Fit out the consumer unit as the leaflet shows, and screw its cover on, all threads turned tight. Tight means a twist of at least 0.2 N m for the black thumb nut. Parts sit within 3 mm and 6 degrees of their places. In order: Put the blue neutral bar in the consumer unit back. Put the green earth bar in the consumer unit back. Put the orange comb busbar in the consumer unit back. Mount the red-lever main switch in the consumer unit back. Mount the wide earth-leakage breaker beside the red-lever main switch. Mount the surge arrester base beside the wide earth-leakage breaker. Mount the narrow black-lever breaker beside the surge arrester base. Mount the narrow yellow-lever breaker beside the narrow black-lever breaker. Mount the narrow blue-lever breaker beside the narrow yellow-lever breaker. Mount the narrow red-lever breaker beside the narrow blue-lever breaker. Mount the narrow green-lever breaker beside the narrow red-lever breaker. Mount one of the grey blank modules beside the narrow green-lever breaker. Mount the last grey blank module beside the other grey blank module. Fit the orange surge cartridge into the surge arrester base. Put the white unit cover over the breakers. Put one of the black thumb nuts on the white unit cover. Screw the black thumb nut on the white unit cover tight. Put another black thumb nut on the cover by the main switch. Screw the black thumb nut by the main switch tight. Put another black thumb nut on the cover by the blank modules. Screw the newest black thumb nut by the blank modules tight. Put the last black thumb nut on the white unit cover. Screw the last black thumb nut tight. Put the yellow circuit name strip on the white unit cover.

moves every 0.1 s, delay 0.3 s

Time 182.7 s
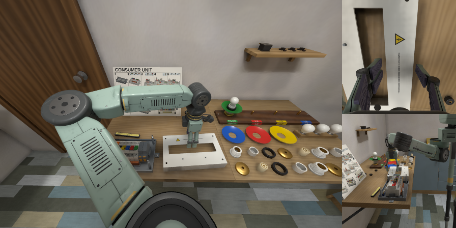C542 R524615335500600500493500600060e439550305 E500542

R500501501500500500490
R500501501500500500490
hold
R500501500
hold
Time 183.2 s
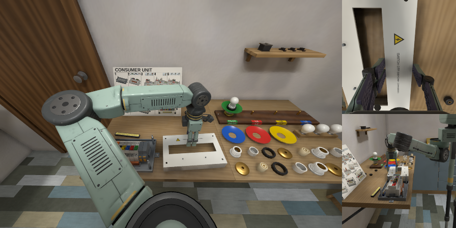C542 R524616336500600500493500600056e439550305 E500542

hold
R500499500
R500496500
R500493500
R500492500
R500495500
R500497500
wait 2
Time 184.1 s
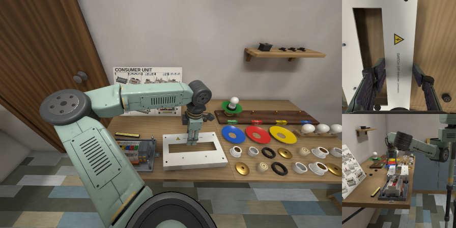C542 R524613336500600501493499600056e439549305 E500542

R500489499
R500478499
R500473500e500501500
R499473500e499509504
R496466501
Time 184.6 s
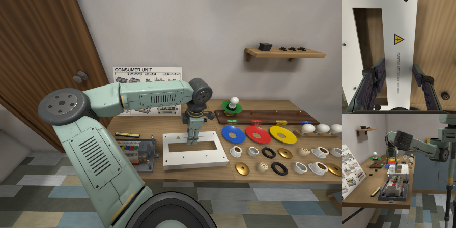C542 R524608336500600501493499600056e439547304 E500542

R490459500
R480470499
R469485499
R459497498499501500500e474505470
R454500497
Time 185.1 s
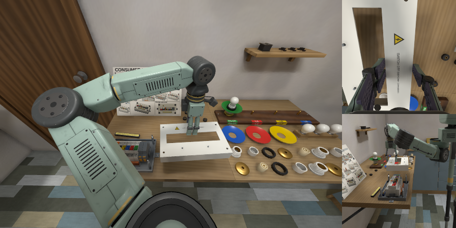C542 R519591336500600501493499600056e437546301 E500542

R452500496500502500500
R451500497
R452499498499501501500e481507464
R454499499499501501500e486493460
R453499498499501501500e489490457
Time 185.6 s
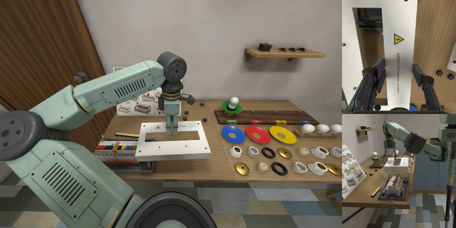C542 R496591334501600501495499600056e423552283 E500542

R453498497500501501500
R453499497500502500500e492500465
R453498499e495494466
R452499499500501501500
R454501500500501501500
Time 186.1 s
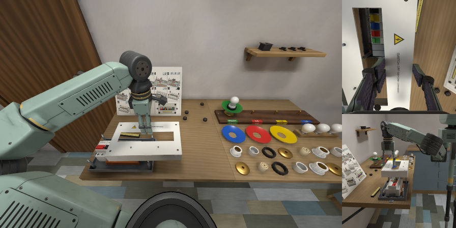C542 R471590333500600500498500600056e417551263 E500542

R462502500e498500481
R470504500e502490482
R485507499501500501500
R496512499503500501500
R500514499505500500500
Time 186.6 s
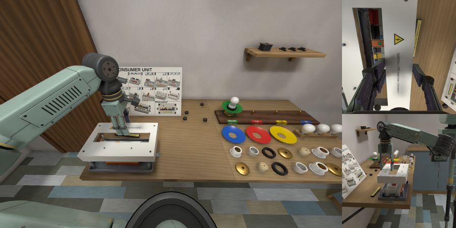C542 R448592332500600501500499600056e416550250 E500542

R500514500505500500500
R500514500505500500500
R500513499504500500500
R500508499
hold
